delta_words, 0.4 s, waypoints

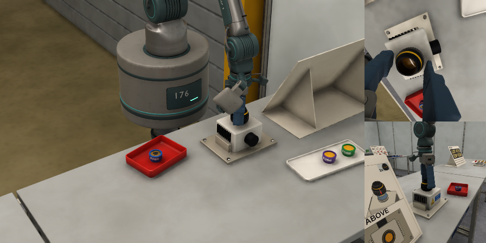R 158 973 1514, 0 100 0, -5 0 -100, 68. Base. Camera 1082, -1 54 84, 100 1 0

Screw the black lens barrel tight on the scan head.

R right 16 down 1 away 3 ccw 28 B500500500
